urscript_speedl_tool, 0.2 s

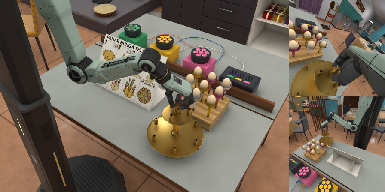R 141 802 865, 0 100 0, 100 0 -5, 20, tips 19 35 149, 31 76 150, 8 73 150, -13 51 68. Base. Camera 1060, 0 66 75, 100 0 0

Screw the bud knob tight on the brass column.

speedl(in_tool([0.000, 0.000, 0.000, 0.01, 0.00, 1.09]), a=5)
rq_move(243)
set_thumb([0.000, 0.000, 0.000])
set_index([0.000, 0.000, 0.000])
set_middle([0.000, 0.000, 0.000])
set_ring([0.000, 0.000, 0.000])
set_base([0.000, 0.000, 0.00])
